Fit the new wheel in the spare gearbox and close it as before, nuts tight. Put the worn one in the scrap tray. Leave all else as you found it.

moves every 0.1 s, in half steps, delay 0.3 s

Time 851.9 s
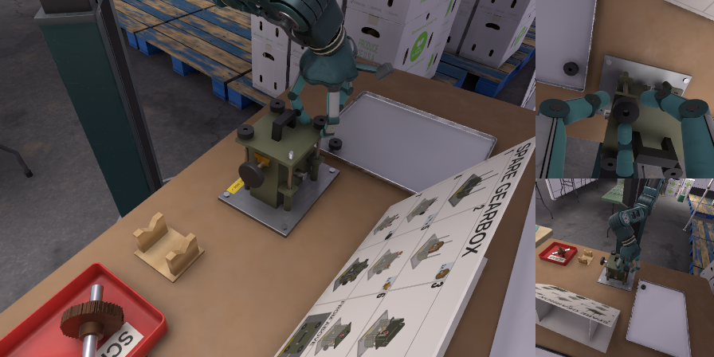C545 R525601392500600500422500438037t500474653i524514652m477513652e471544433

Rt500516493i482490490m517490490
Rt500520490i477486486m522487486
R500500500500504500500
R500500500500528500500t500518491
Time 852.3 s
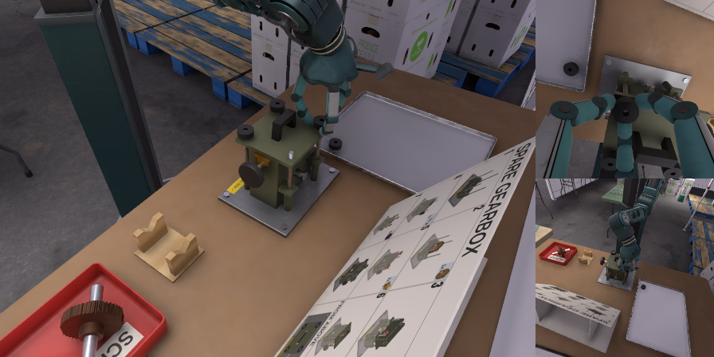C545 R525601392500600500422500438026t500479652i519511652m482510652e471544433

R500500500500554500500
R500500500498566500500
R500500500498566500500t500520489i475485484m524486485
R498500498500566500500t500523487i472484481m526485482
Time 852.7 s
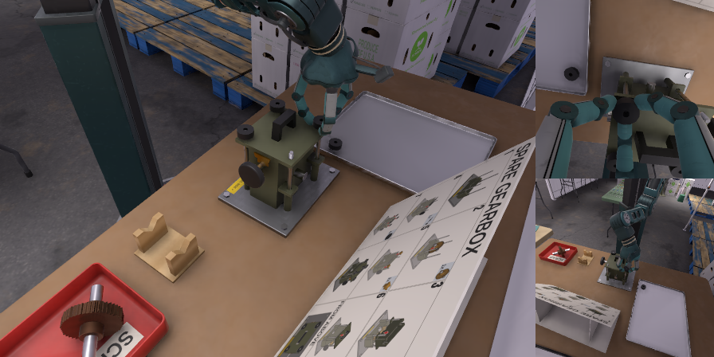C545 R526601392500600500410500455024t500480652i519511652m483510651e469546436

R498498498500566500500t500525486i469482478m529483479
R498498500500566500500
R498500500500566500500
R498500500498566500500
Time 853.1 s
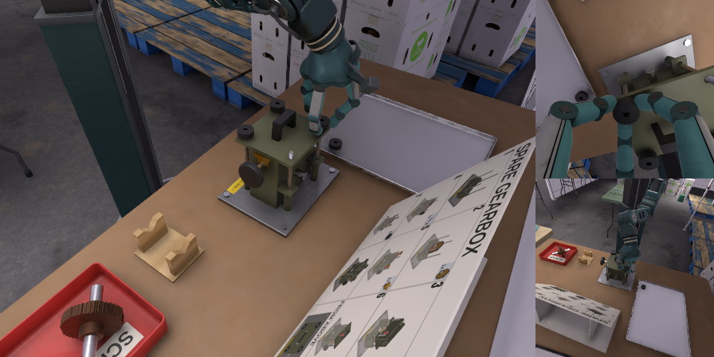C545 R526601391500600500400500505024t500480652i519511652m483510651e466549443

R498498502498562500500
R498498502500538500500
R498498502500514500500
hold
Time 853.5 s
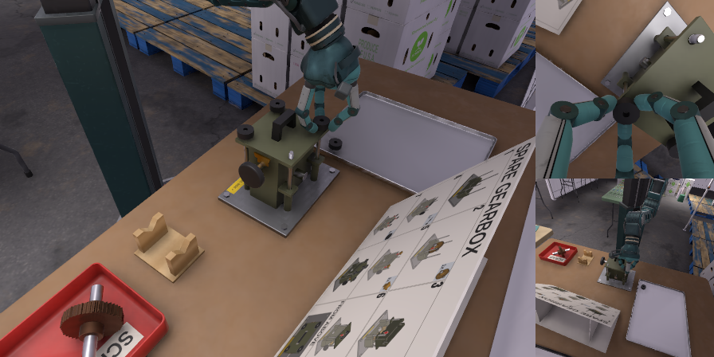C545 R526601391500600500414501552024t500480652i519511652m483510651e465551448

hold
Rt500519490i476486485m522487486
Rt500507497i491495496m508495496
Rt500499500i501500500m499500500
Rt500499500
Rt500499500i501501500m499501500
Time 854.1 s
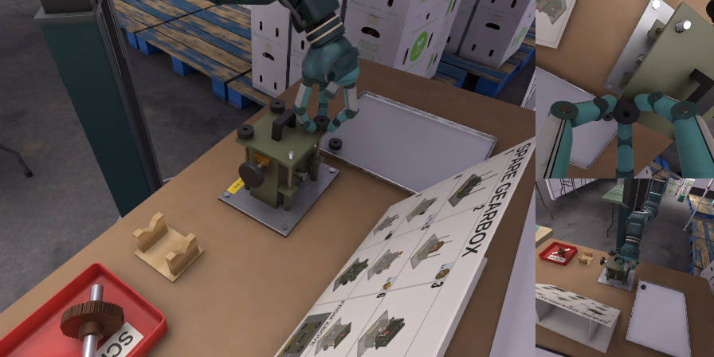C545 R526601391501600500418501557027t500478652i520512652m482510652e464551448

Rt500499500i501501500m498501500
Rt500495500i505503500m495503500
Rt500491499i507504500m493504500
Ri505503500
Rt500496500m496503500
R500500498500498500500m498501501
R500500498500486500500m498501501
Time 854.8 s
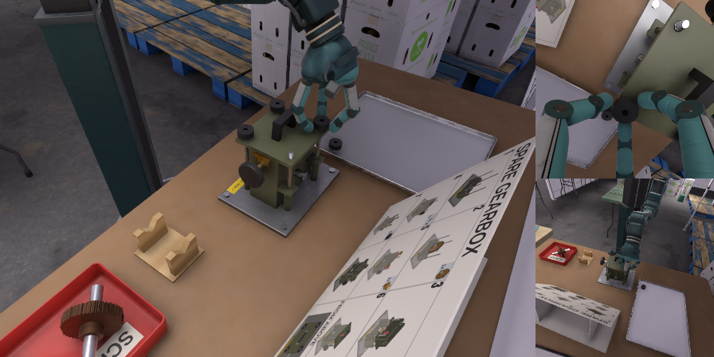C545 R526601392500600500418501557041t500471652i526515652m476514652e464551448

R498500500500470500500
R498500500500448502500
R500500500500430502500
R500500500500422500500
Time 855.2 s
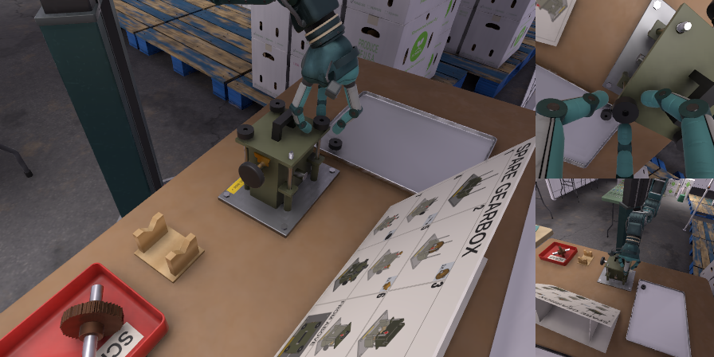C545 R526601391500600500414500550046t500469652i527516652m473516653e464551448

R500500500500420498500
R500500498502422500500
R500500498502424500500
R500500498500430500500
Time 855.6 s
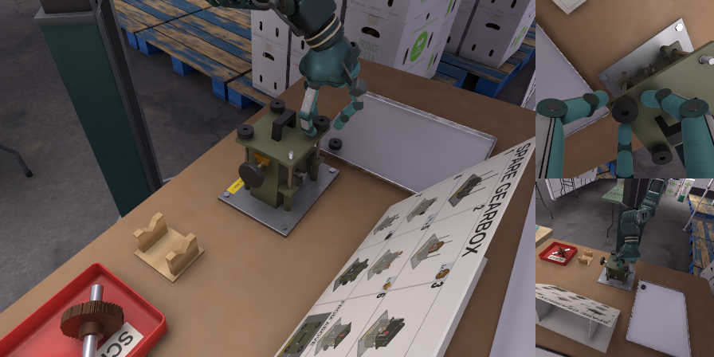C545 R525601392500600499400500500046t500469652i527516652m473516653e466549442

R500498500500438500500
R500498500500462500500
hold
hold
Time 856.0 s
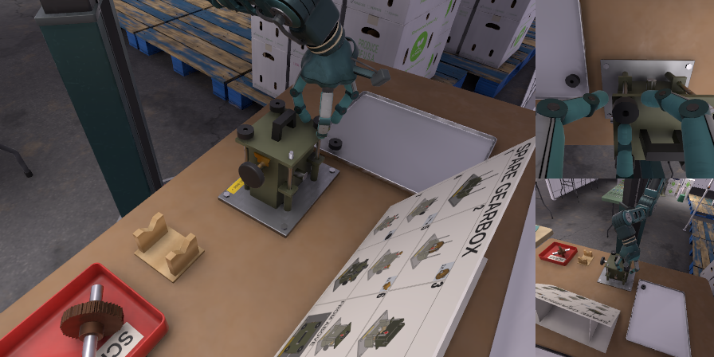C545 R525601391500600500415500447046t500469652i527516652m473516653e471544434

hold
Rt500505500i496498500m505497500
Rt500510500i491495500m510494500
Rt500511500i490494500m511494499
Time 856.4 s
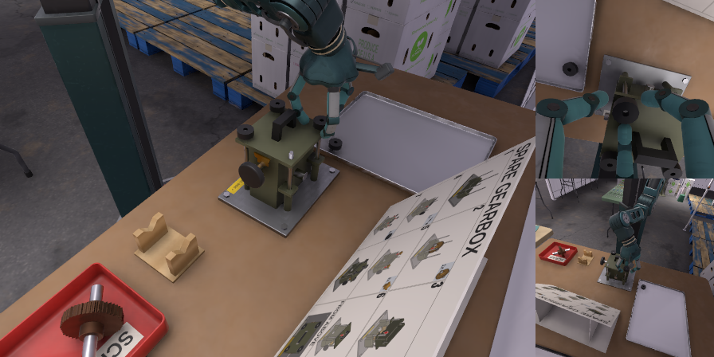C545 R525601391500600500422500438046t500469652i527516652m473516653e471544433

Rt500502499i497498499m504498498
Rt500509496i487493494m513493493
Rt500518490i476486485m523486485
Rt500524487i469482479m530483479
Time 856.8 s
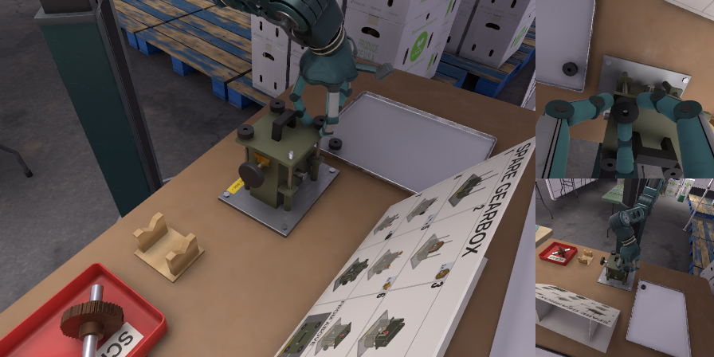C545 R525601391500600500422500438028t500478652i520512653m481511653e471544433

R502498502t500518491i476486485m523487486
R502498502500514500500t500516493i480488488m520489489
R502498502500542500500t500518491i477487485m522487486
R502498502500560500500t500521489i474485483m525485483
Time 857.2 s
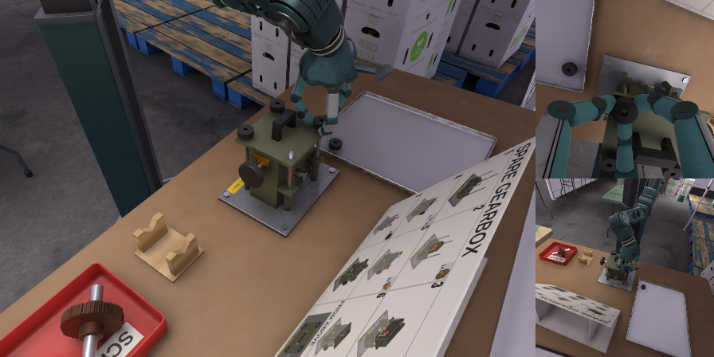C545 R525601391500600500422500438024t500479651i518511651m483510651e471544433

R502498502500566500500t500523488i471483480m528484480
R502500502500566500500
R502500502500568498500
R502498502498568498500
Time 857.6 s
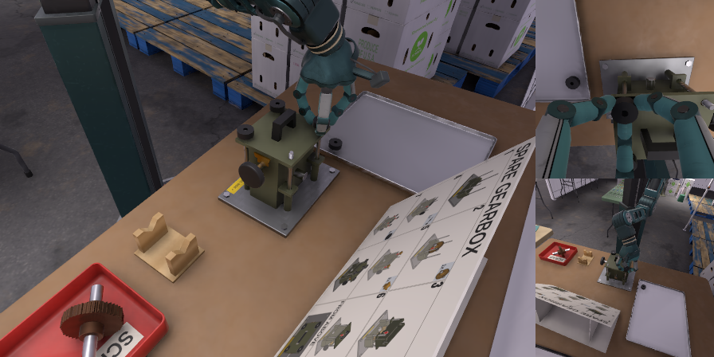C545 R525601391499600500404500473024t500479651i518511651m483510651e468547439

R502498500498568500500
R502498500500566500500
R500498500500566500500
R500498500498550500500t500521489i474485483m525485483
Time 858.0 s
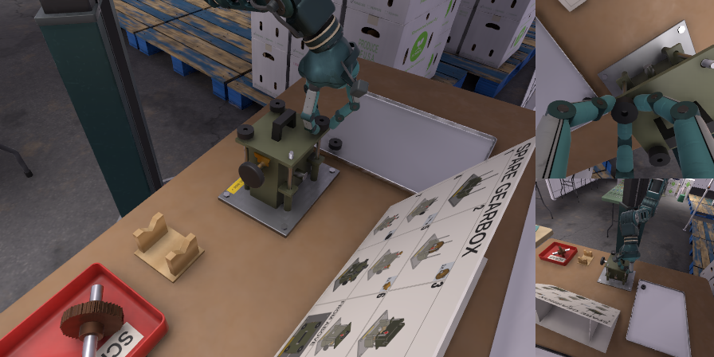C545 R525602391500600500403500524024t500479651i518510651m484510651e465550445

R500498500498524500500t500522488i473484482m526484482
Rt500517492i479488488m520488488
Rt500516493i480488489m519488489
hold
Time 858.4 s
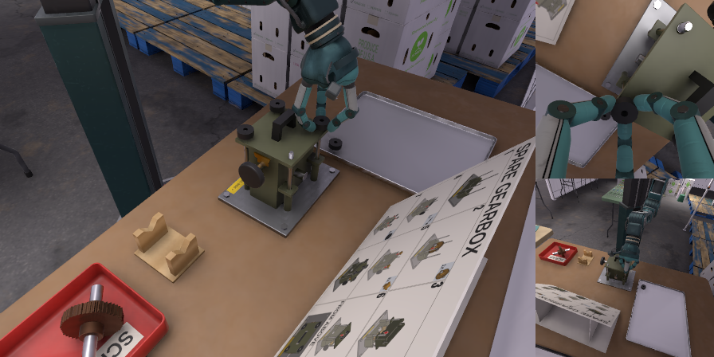C545 R525601391500600500417500556024t500479651i518510651m484510651e464551448

Ri480488488
hold
R500498500
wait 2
Rt500508497i490494495m510494495
Rt500499500i499500500m501500500
Ri501500500m499500500
Rt500499500i501501500m499501500
Rt500498500i501501500m499501500
Rt500498500i502501500m498501500
Rt500493500i506503500m493504500
Rm493504500
hold
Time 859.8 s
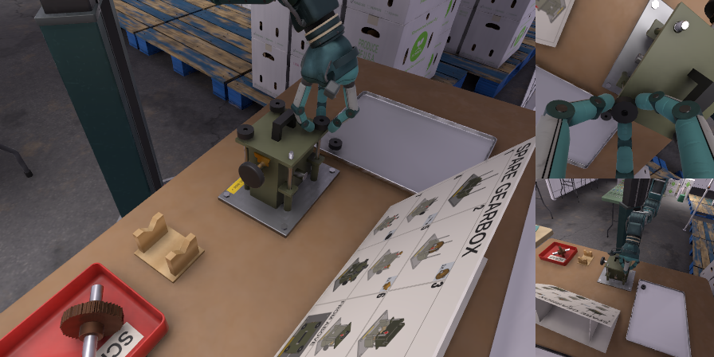C545 R525601391500600500417500556030t500476652i521512652m481511652e464551448

Rt500498501m497502501
R500500502500494500500
R500500502500480500500i501501500
R498500500500460500500
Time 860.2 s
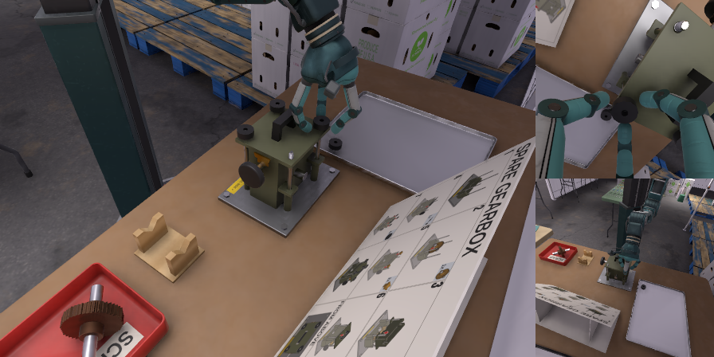C545 R525601391500600500417500556043t500470652i526515652m474515652e465551448

R498500498500438500500
R500500500500424500500
R500500498500420500500
R500500498500420500500
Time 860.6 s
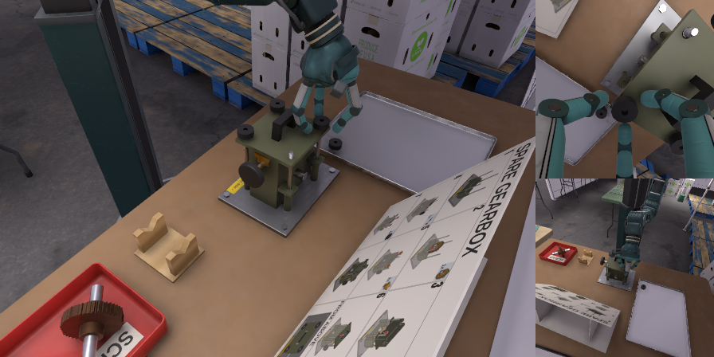C545 R525601392500600500407500536046t500469653i527516652m473516653e465550446

R500500498502422500500
R500500500502428500500
R500498500500432500500
R500498500500450500500
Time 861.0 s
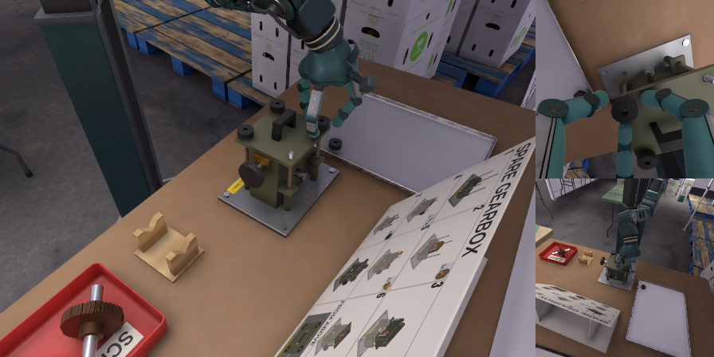C545 R525601392500600500403500477046t500469653i527516652m473516653e468547439

R500500500500478500500
R500500500
hold
hold
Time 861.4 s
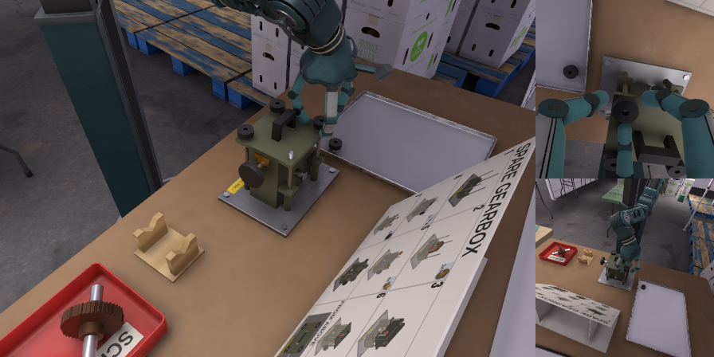C545 R525601392501600500421500438046t500469653i527516652m473516653e471544434

Rt500506500i496498500m505497500
Rt500512500i491495500m510494500
Ri490494501m510494500
Ri494497500m505497499
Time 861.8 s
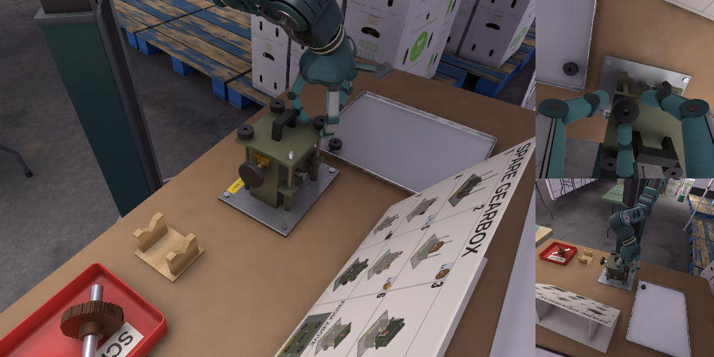C545 R525601392500600500422500438046t500469653i527516652m473516653e471544434

Rt500501500i498499500m504498500
Rt500510495i489493494m511493494
Rt500519490i478487487m521488487
Rt500522489i474485484m525486484
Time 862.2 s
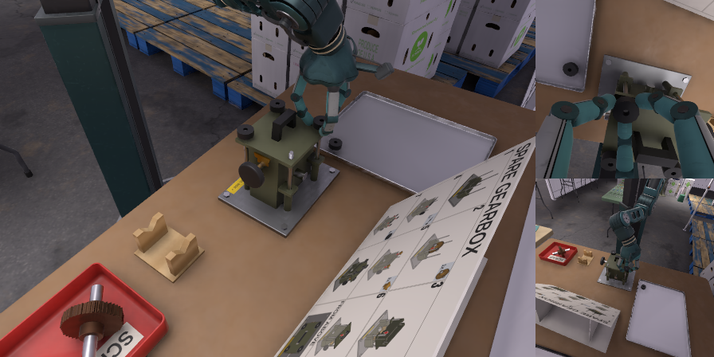C545 R525601392500600500422500438027t500479653i520512653m482511653e471544434

R500500500500514500500t500521489i474485483m525486484
R500498498500542500500t500524487i470483480m527484481
R500498498500560500500
R500498498500566500500i470482480m528484481
R498498498500568500500
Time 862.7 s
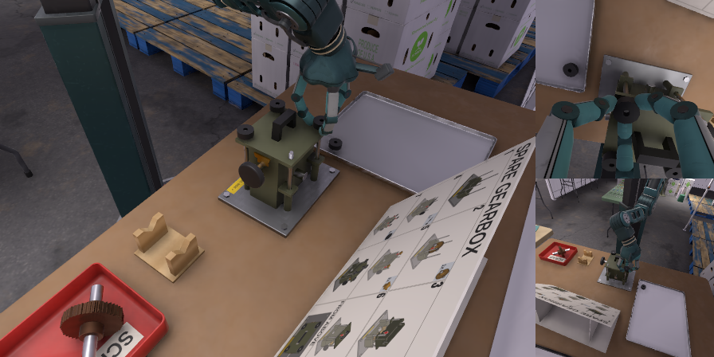C545 R525601392500600500416500445023t500481652i519511652m484510652e470545436

R498498498500568500500
R498498498498566500500
R498498500498566500500
R496498500498568500500
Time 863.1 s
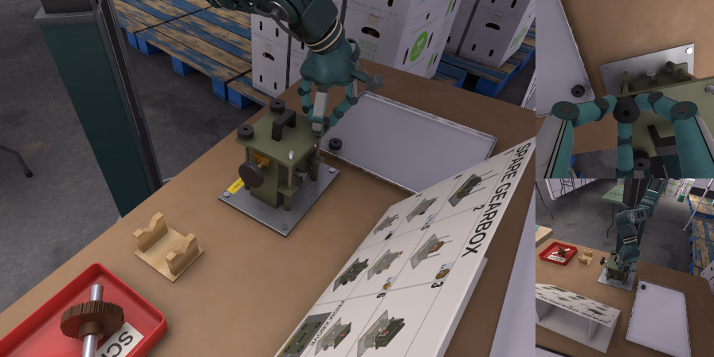C545 R526601392500600501400500492023t500481652i519511652m484509652e466549442

R496498500500568500500
R496498500500552500500
R496498500498524500500
hold
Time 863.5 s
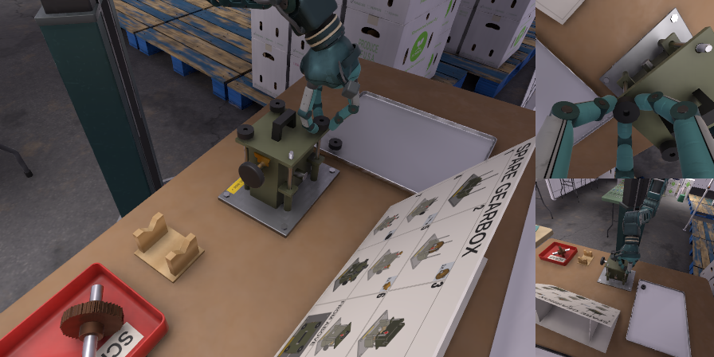C545 R526601392500600500409500542023t500481652i519511652m484509652e465551447

R496498502i471482480m527485482
hold
Rt500512495i484490492m514492493
Rt500499500i499500500m501500500
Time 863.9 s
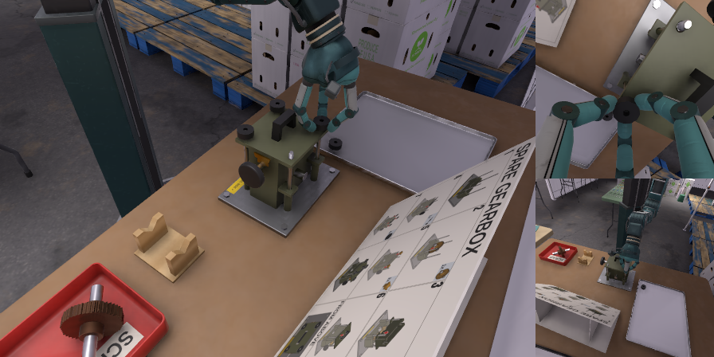C545 R526601391501600499417501556023t500481652i519511652m484509652e464551448

Ri501500500m499500500
Rt500499500i501501500m499501500
Rt500499499i501501499m499501499
R498500500t500499499i502501499m498501499
Rt500492499i507504500m492505500
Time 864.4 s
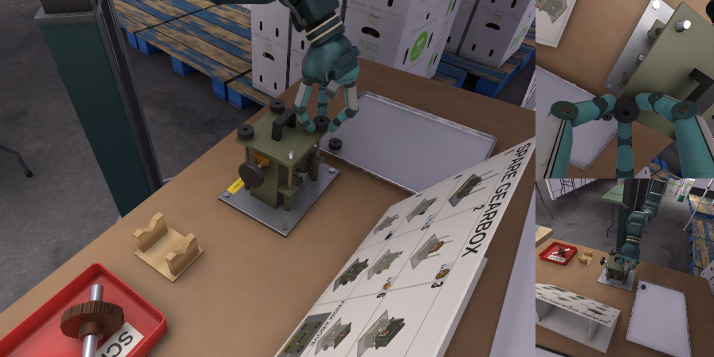C545 R526601392500600499417501556028t500478653i521512653m482510652e464551448

Rt500490500
Ri504502501
Rt500497500i501501500
R500500500500494500500t500501500
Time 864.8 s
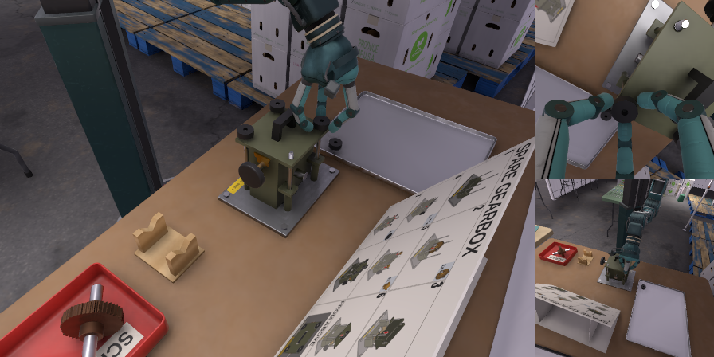C545 R525601392500600500417500556041t500471652i526515652m476514652e464551448

R500500500500480500500
R500500498500460500500
R500500498500438500500m499500500
R500502500502424500500
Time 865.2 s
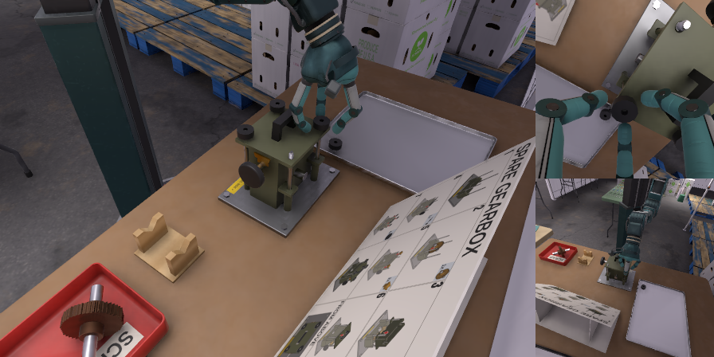C545 R525601392500600500414500550045t500469652i527516652m474515652e464551448

R500500500502420500500
R500498498500420500500
R500498498500422500500
R500500498500428500500
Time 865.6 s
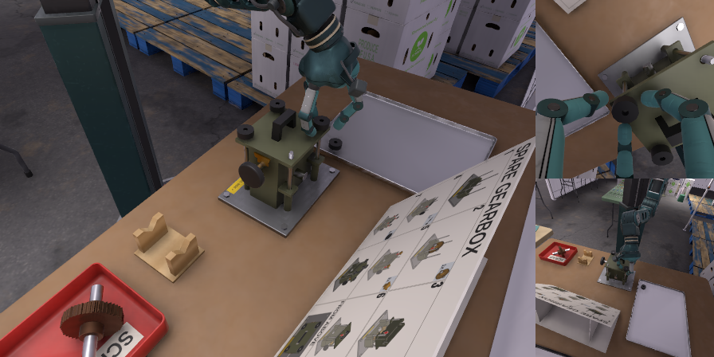C545 R525601392500600500400500500046t500469652i527516652m473516652e466549443

R500500500500432500500
R500500500500450500500
R500500500502476500500
hold
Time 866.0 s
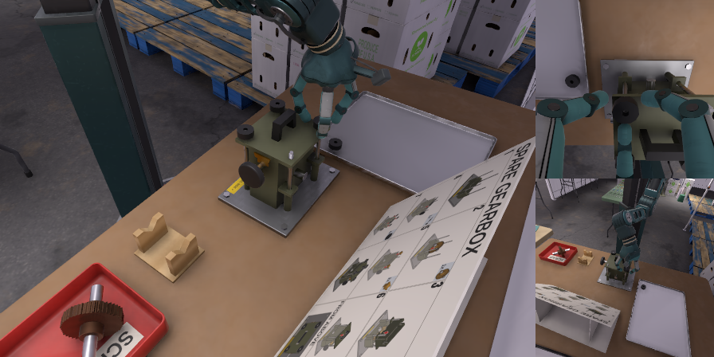C545 R525601392500600499416500446046t500469652i527516652m473516652e470545435

hold
hold
Rt500505500i495497500m505497500
Rt500511500i491495500m509495500
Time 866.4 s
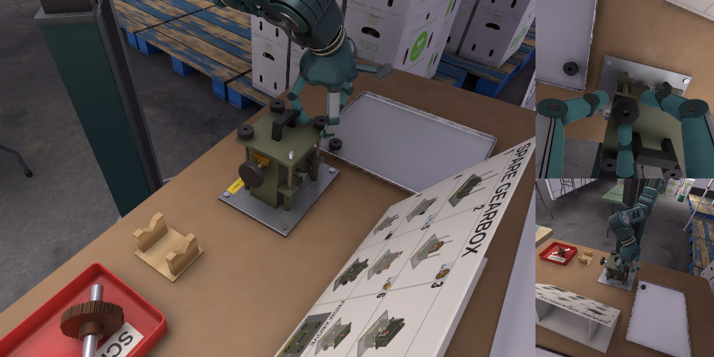C545 R525601392500600500422500437046t500469652i527516652m473516652e471544433

Rt500512500i490494500m510494500
Rt500503499i495497498m505497498
Rt500509495i486492493m513492493
Rt500516491i478487486m520488487
R500498500500516500500t500517492i478487487
